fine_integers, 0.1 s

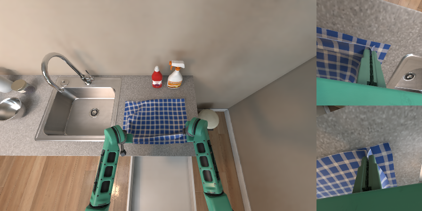R 357 -188 190, 0 -1 -100, -100 1 0, 2. L 319 201 188, 0 0 -100, 3 100 0, 2. Base. Head 0 69. Camera 256 0 973, 36 0 -93, 0 -100 0
35731,-18771,19023,22123,-22285,104,236,31943,20060,18822,-542,-31381,9,240,0,0,0,-16,12005

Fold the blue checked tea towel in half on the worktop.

35290,-18482,17648,22133,-22308,108,0,31533,20287,17553,-554,-31393,7,0,13,1,0,-21,12005
